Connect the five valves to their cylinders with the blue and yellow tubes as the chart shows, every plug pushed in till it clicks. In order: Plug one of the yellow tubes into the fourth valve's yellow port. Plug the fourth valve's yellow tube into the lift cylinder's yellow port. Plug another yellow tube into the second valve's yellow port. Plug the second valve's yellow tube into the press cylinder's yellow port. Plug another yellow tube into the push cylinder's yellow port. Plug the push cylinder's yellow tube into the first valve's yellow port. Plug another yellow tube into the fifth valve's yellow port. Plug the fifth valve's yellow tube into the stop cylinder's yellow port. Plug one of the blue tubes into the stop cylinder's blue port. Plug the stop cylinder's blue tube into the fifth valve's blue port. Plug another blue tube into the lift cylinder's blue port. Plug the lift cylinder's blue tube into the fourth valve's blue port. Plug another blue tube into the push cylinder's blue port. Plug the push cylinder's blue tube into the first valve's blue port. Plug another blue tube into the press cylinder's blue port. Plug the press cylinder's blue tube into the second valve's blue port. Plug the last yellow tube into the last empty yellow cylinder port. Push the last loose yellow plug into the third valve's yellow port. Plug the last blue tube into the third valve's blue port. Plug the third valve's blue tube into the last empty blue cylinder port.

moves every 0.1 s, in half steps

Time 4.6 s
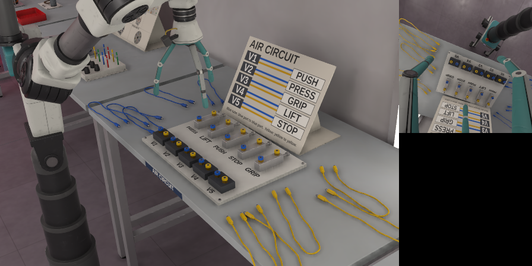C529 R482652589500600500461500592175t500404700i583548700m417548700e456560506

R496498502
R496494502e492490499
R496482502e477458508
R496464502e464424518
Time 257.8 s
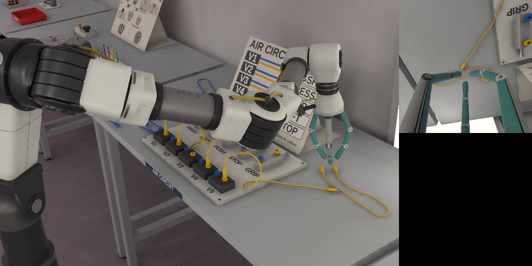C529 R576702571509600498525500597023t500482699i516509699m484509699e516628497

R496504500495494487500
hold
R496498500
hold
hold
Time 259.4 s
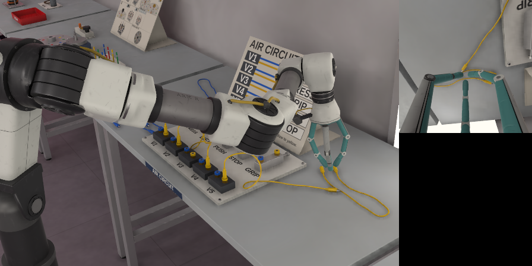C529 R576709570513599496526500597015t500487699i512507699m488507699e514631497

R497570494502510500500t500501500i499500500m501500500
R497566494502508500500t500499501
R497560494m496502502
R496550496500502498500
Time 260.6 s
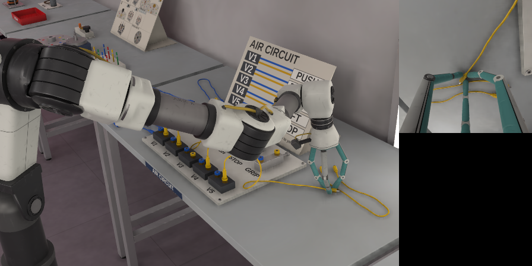C529 R576726570513599496530500595013t500486699i510506698m489507699e511637500

Rt500526489i471483485m531482484
Rt500529488i469480483m530479483
Rt500528488m523479486
Ri471480483m521479486
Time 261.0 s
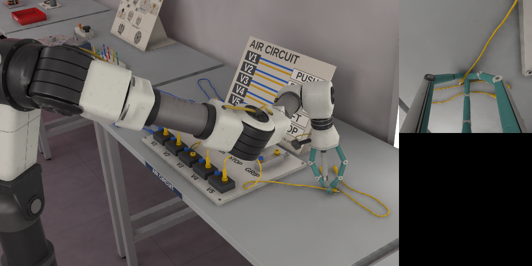C529 R576726569513599496530500595005t500489698i506505697m497506697e511637500

Ri472480484
hold
Ri472479484m521478487
hold
Ri473478484m520477487
hold
Ri471482483m526481484
R498496498
R498482498
R498456498
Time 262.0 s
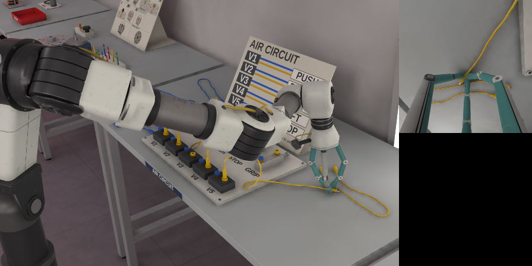C529 R576726569513599496530500595005t500489698i506506697m498507697e511637500

R496426498t500524490i475483486m522482487
R496414496506502505500t500519493i481487491m516486491
R496424496517504514500
R498440496526504521500t500521492i479486489m518485490
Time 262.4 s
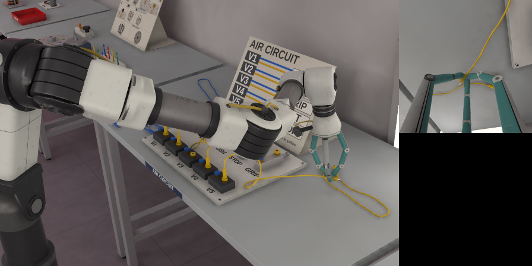C529 R576715569511599499531498595005t500489698i506506698m498507697e514633495

R498454496533504528500t500519493i480486490m516486491
R498460496539504530500
R498464496541504531500
R496466498541502529500
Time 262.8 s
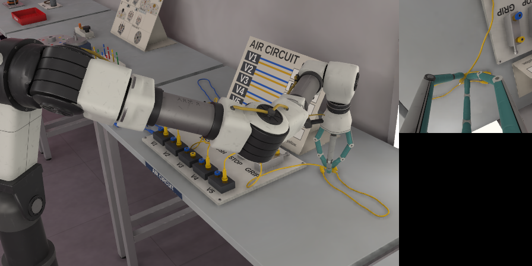C529 R576708570496598519535484592005t500489698i506506698m498507697e516631488

R494468499541502529500
R494468501541500529500
R492468501541500529500
R491468505543498527500
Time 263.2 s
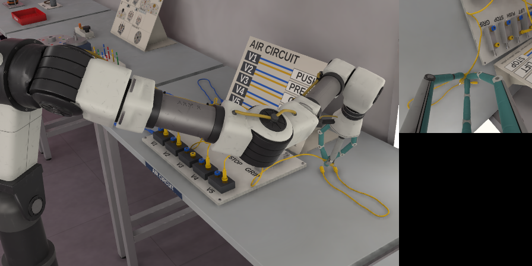C529 R574703572480589540539470587005t500489698i506506698m498507697e517630483

R489470507543498527500
R487472509544498525500
R483474510544498525500
R481474512546498523500
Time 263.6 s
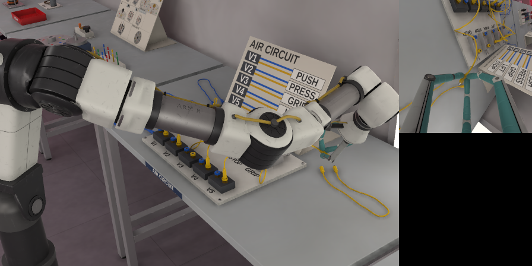C529 R572698575468573560544455578005t500489698i506506698m498507697e516631483

R478474514546498523500
R476474519546500521500
R469474525546500519500
R465474528546502517500
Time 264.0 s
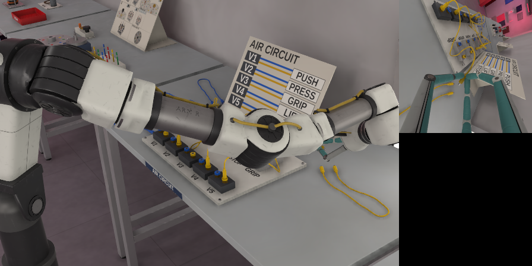C529 R569693579460551576550443565004t500490698i505505697m498507697e515633486

R458476532547504515500m516485491
R453478539547510513500
R444480548545514513500e469558470
R440480552543522513500
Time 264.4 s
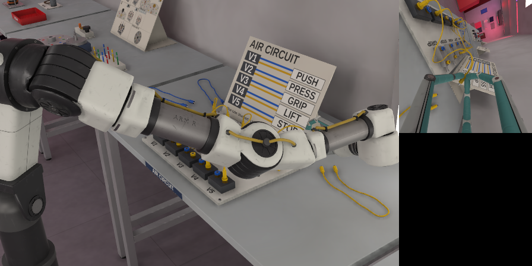C529 R564689586459529586556433549004t500490698i505505697m497507697e511641485

R435482557539528512500t500521492i478485488m520483489
R433486557533536512500t500524490i475484486m523481486
R436490555525542511500t500526489i471482484m526480484
R438492551519544512500
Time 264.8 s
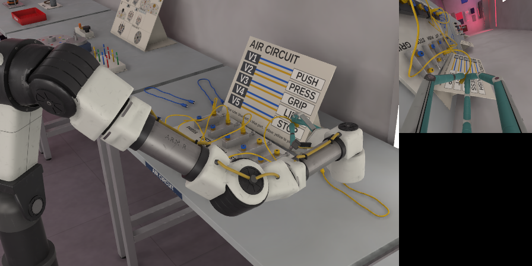C529 R554686598475507597567429522003t500491697i505505697m498507697e502654472

R442494548515546514500
R445496544512548515500t500521492i475484486m521481487e435554453
R449498543510548515500t500515495i481487490m515484491e442544461
R451498539508548515500t500510497i488491494m508488495
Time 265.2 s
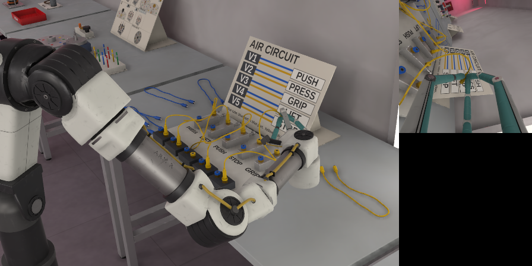C529 R547685606501499600575434499004t500492697i506505698m498508697e491664462

R454498537508548517500t500505499i495495497m502492498
R458498536508548517500t500504500i497496498m500494499
R460498536506546519500t500503500i495498498m503495498
R462498534506546519500t500504499i493497498m505496498
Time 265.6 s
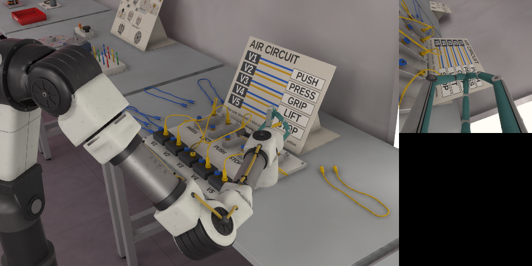C529 R542685612527497596578442476000t500494697i506502697m496504697e486667460

R464498532506546519500t500497502i502503502m497501502e479522530
R464502530506546521500t500500502i500501502m499499502e457540544
R465500528506546521500i499500502m500499502e440550556
R467500529508546521500t500504501i497498501m502498501e426554566
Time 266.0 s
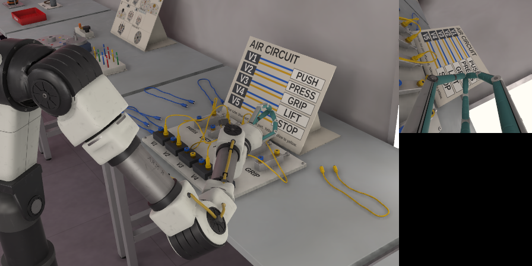C529 R539686617551498586575452454001t500493699i506504699m494503699e481672466

R474500521506534517500t500505500i496498500m504498500e438542555
Rt500509496i489494495m511493495e462524536
R494496503t500513495i484491493m516490493
R498496500500504500500t500506498i493496497m507495497
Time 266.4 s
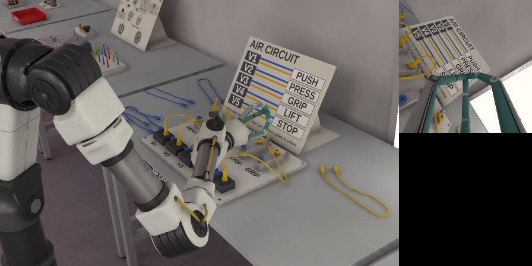C529 R537686619563500577570459442000t500495699i505503700m496503700e473677473

hold
Rt500505498
hold
Rt500505498m506496497
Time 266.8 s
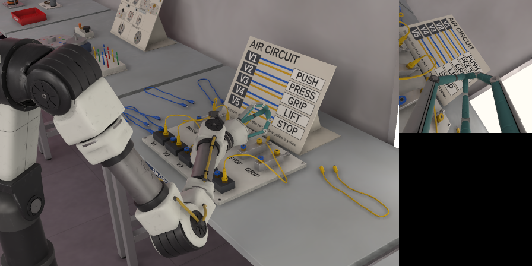C529 R537686619564500577570459442000t500495700i505503700m495503700e473677474

R496496500500506504500t500500499i498499498m502499498
R496496502499512508500t500492499i505503499m494503499
R494494503498520514500t500487500i510506500m489506500
R494494503500526518500i510506501
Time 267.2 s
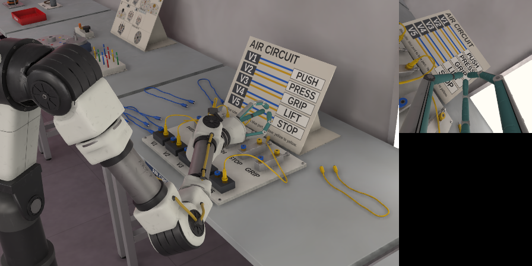C529 R537686619568503573568461438011t500487699i510506699m490506699e471678476

R491492505499532524500
R493492505499536526500t500499500i502501500
R491492507499538528500
R493492507501540530500
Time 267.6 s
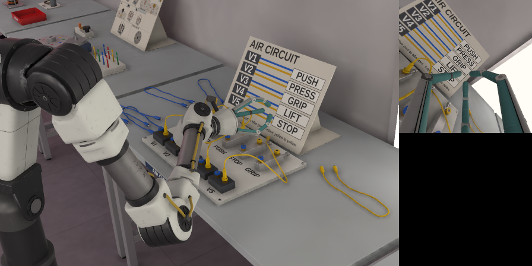C529 R537686619581515557559471424024t500482699i516509700m484509700e465681486

R493492507503540530500
R495492508503542530500
R495492508503540530500
R495492508505540531500
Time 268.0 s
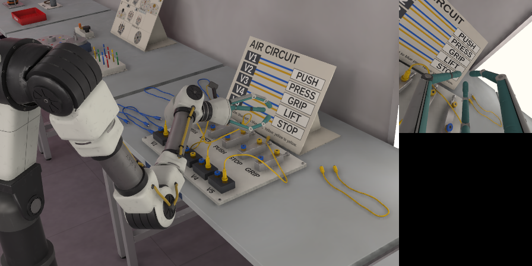C529 R537686619588529538544481412024t500482699i516509700m484509700e456682501

R497492508505540531500
R497492508507540531500
R497492508507540531500
R497494508507540531500
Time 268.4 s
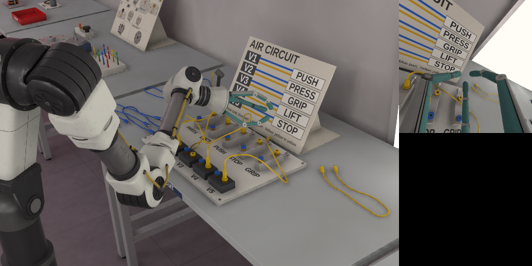C529 R538687619588543520526491404024t500482699i516509700m484509700e449678517

R497492506509540529500
R499494506511540529500
R499492506511540529500
R501492506511540529500
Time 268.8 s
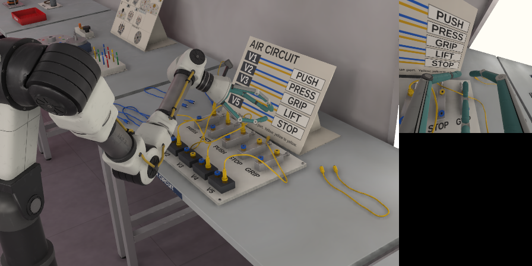C529 R538687619582557503504499400024t500482699i516509700m484509700e446670532

R501492506513540528500
R499494506513540528500
R502494504515538528500
R502496504515538528500
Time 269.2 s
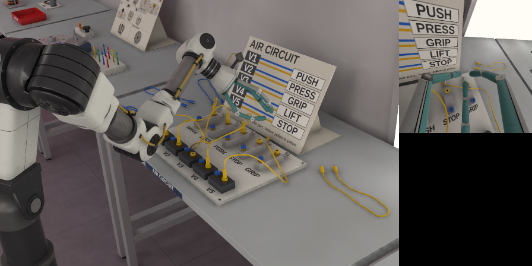C529 R538688620572569491482506402024t500482699i516509700m484509700e447660544

R504496502517538528500
R502496502517540526500
R502496502517540526500
R502496502519540524500
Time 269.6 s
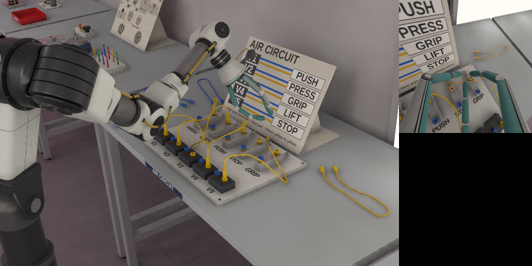C529 R538688620558580483459511409024t500482699i516509700m484509700e450650552

R504496502519538524500
R504498500519538524500e544442525
R504498500519538524500
R504500500521540525500
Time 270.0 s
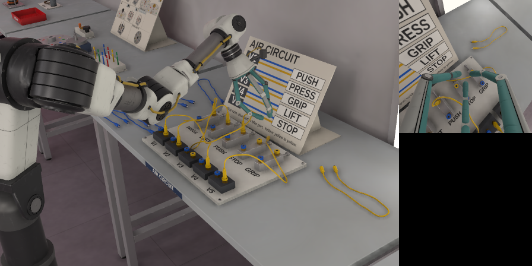C529 R538689620542589482439513422024t500482699i516509700m484509700e456641557

R504500498522540523500
R502500498524540523500
R502502498522540521500
R502502496524540521500
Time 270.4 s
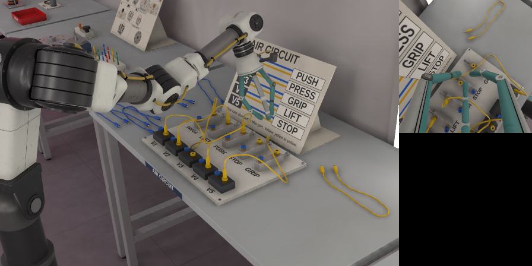C529 R538690620527595485421513440024t500482699i516509700m484509700e461635558

R502504496524538521500
R502504496524538521500
R502504496524538521500
R502506496524540519500
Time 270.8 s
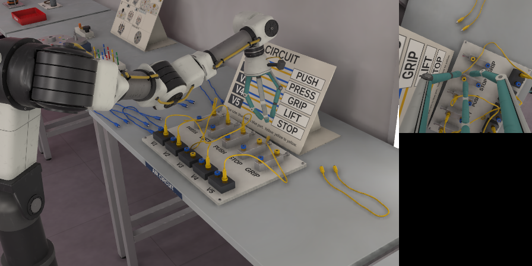C529 R538692621513599494409510460024t500482699i516509700m484509700e464632558

R503506494524538519500
R501506494522536517500e515506490
R501506494521532514500
R501506494519530512500
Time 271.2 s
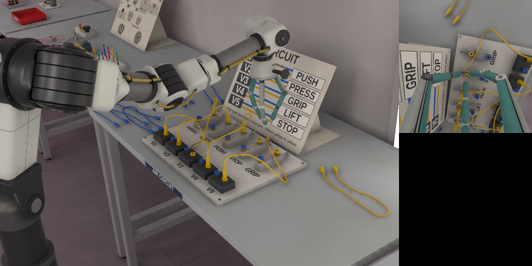C529 R538694621504600505402505481024t500482699i516509700m484509700e465633557

R499504494517526510500
R498504496513520509500e498500498
R496502496509514507500
R498500498508510505500e497490506
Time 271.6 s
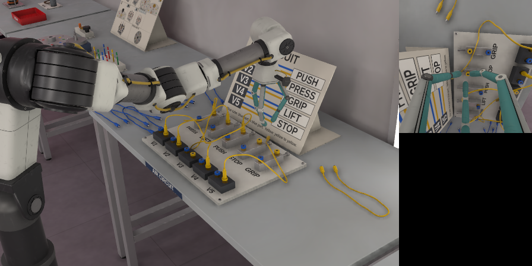C529 R538695621500599512400501492024t500482699i516509700m484509700e464635557

hold
R496498500502504500500
hold
hold
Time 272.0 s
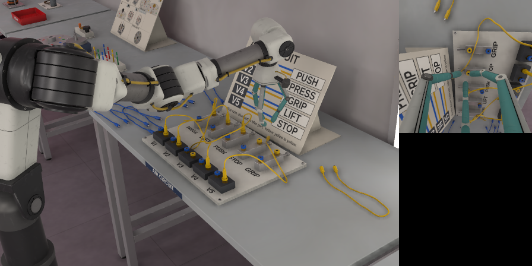C529 R538695621499599514400500495024t500482699i516509700m484509700e463634558

hold
R496504496500494500500
R496512496500486500500
R499522494500476500500
R499526494500468500500
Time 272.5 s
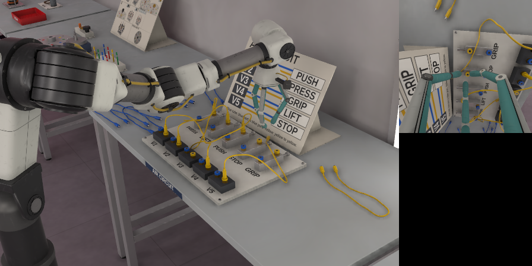C529 R538697621498599513401500488024t500482699i516509700m484509700e464635557

R498528496500460500500
R498528496502456500500
R499530494502456498500
R499532494502456498500e525496491
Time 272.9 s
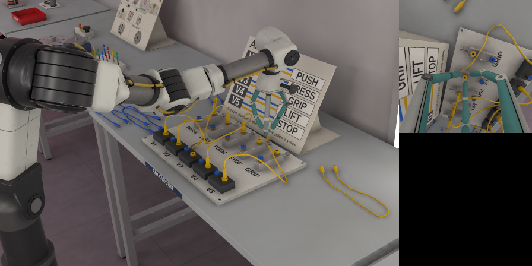C529 R538702620495599513406500466024t500482699i516509700m484509700e467636555

R499538494500462498500e525494491
R496542496500468500500
R498546496500480500500
R497546494
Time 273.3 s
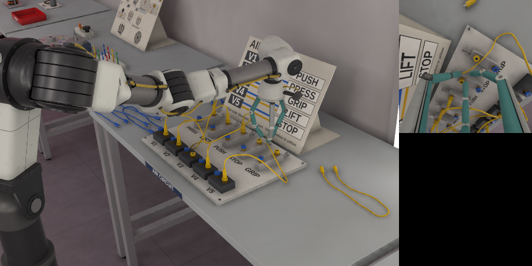C529 R538709619493599512414500448024t500482699i516509700m484509700e470636553

R496542496
R496534496
R496526498
R496518496
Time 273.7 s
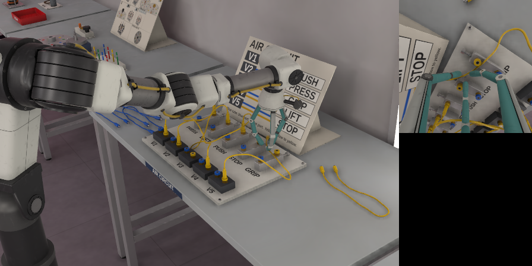C529 R538716619492599512415500447024t500482699i515509699m484509700e472637552

R496510498
hold
hold
Rt500503500i498499500m503498500
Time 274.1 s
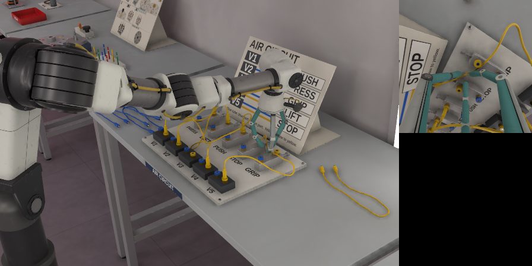C529 R538717619493599512415500447024t500482699i515509699m484509700e472637551

Rt500505500i496497500m505497500
Rt500505500
Rt500505500i496497500m505497500
Rt500505500i496498500m505497500
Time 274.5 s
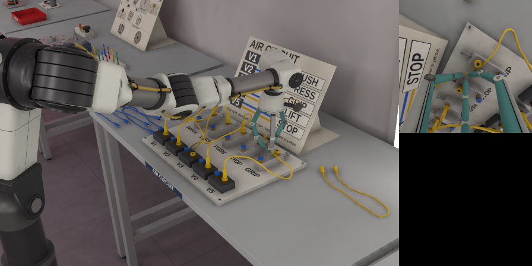C529 R538717619493599512415500447012t500488699i511506699m489506700e472637551

Rt500505500i496498500m505497500
Rt500505500i496498500m505497500
Rt500505500i496497500m505497500
Rt500505500i496497500m505497500
